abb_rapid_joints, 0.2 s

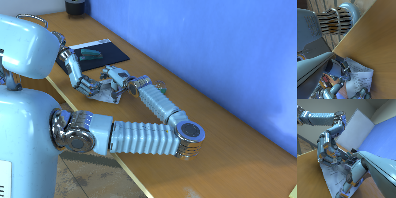R joints 21 86 4 128 81 -29 11, 573 -169 35, 18 25 -95, 76 58 30, 108, tips 17 23 126, 25 155 127, 6 156 127, -12 156 123, -28 156 103. L joints 86 37 -36 95 104 -83 -141, 551 -119 48, 47 -81 -35, 78 20 59, 0, tips 15 -79 127, 25 -90 128, 7 -91 128, -11 -90 122, -28 -93 106. Torso joints 124. Camera -467 -413 750, 81 5 -58, 13 -99 9
T_ROB_R: MoveAbsJ [20.8,86.2,3.9,128.2,81.5,-28.9,11.3], vmax, fine, tool0;
T_ROB_R: g_MoveTo 108.0;
T_ROB_R: Set_thumb [16.8,22.8,126.5];
T_ROB_R: Set_index [24.7,155.3,127.1];
T_ROB_R: Set_middle [6.4,155.7,127.1];
T_ROB_R: Set_ring [-11.7,155.8,122.6];
T_ROB_R: Set_little [-27.9,155.9,103.0];
T_ROB_L: MoveAbsJ [85.5,36.8,-35.6,95.3,103.9,-83.3,-140.8], vmax, fine, tool0;
T_ROB_L: g_MoveTo 0.0;
T_ROB_L: Set_thumb [15.0,-78.5,126.5];
T_ROB_L: Set_index [24.8,-90.0,127.8];
T_ROB_L: Set_middle [7.1,-91.1,128.0];
T_ROB_L: Set_ring [-11.5,-90.3,122.1];
T_ROB_L: Set_little [-27.9,-93.0,106.4];
Set_torso [124.5];

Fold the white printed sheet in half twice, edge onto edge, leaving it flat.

T_ROB_R: MoveAbsJ [23.3,85.5,1.4,124.5,85.9,-28.4,5.5], vmax, fine, tool0;
T_ROB_R: Set_thumb [16.7,22.7,126.4];
T_ROB_R: Set_index [24.7,155.1,127.1];
T_ROB_R: Set_middle [6.5,155.5,126.5];
T_ROB_R: Set_ring [-11.6,155.6,122.6];
T_ROB_R: Set_little [-27.9,155.9,103.1];
T_ROB_L: MoveAbsJ [84.9,37.1,-34.5,94.8,104.7,-82.7,-140.1], vmax, fine, tool0;
T_ROB_L: Set_thumb [16.8,-89.5,122.6];
T_ROB_L: Set_index [22.8,-83.1,125.5];
T_ROB_L: Set_middle [6.4,-86.2,126.2];
T_ROB_L: Set_ring [-11.5,-90.2,122.1];
T_ROB_L: Set_little [-27.5,-92.3,106.3];
